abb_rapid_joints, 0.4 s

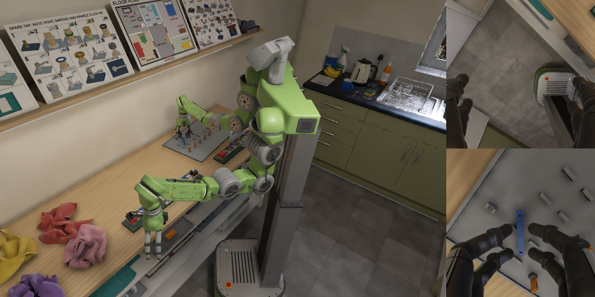R joints 45 20 32 46 139 121 -96, 450 -562 924, 0 0 -100, -99 -17 0, 18, tips 18 -17 146, 18 17 147, -18 17 147, -18 -18 147. L joints 29 2 93 23 73 -163 134, 480 421 1146, 0 0 -100, 0 -100 0, 126, tips 18 74 147, 18 -74 147, -18 -74 147, -18 74 147. Torso joints 820. Base. Camera 311 1092 2068, -6 -80 -60, -100 4 5
T_ROB_R: MoveAbsJ [44.9,19.5,32.1,46.2,138.9,120.9,-96.1], vmax, fine, tool0;
T_ROB_R: g_MoveTo 18.4;
T_ROB_R: Set_thumb [18.3,-17.0,146.5];
T_ROB_R: Set_index [18.4,17.4,147.0];
T_ROB_R: Set_middle [-18.4,17.4,146.8];
T_ROB_R: Set_ring [-18.4,-17.6,146.5];
T_ROB_L: MoveAbsJ [29.4,1.8,93.3,22.7,73.0,-162.7,133.6], vmax, fine, tool0;
T_ROB_L: g_MoveTo 126.1;
T_ROB_L: Set_thumb [18.4,74.0,146.6];
T_ROB_L: Set_index [18.4,-74.1,146.5];
T_ROB_L: Set_middle [-18.4,-74.1,146.5];
T_ROB_L: Set_ring [-18.4,74.1,146.5];
Set_torso [819.5];
Set_base [0.0,0.0,0.0];

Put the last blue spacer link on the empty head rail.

T_ROB_R: MoveAbsJ [45.0,19.9,31.0,46.0,139.7,119.5,-95.3], vmax, fine, tool0;
T_ROB_R: g_MoveTo 18.5;
T_ROB_R: Set_thumb [18.3,-17.1,146.5];
T_ROB_R: Set_index [18.4,17.0,147.1];
T_ROB_R: Set_middle [-18.4,17.3,146.8];
T_ROB_R: Set_ring [-18.4,-17.6,146.8];
Set_base [-0.1,-0.1,0.0];
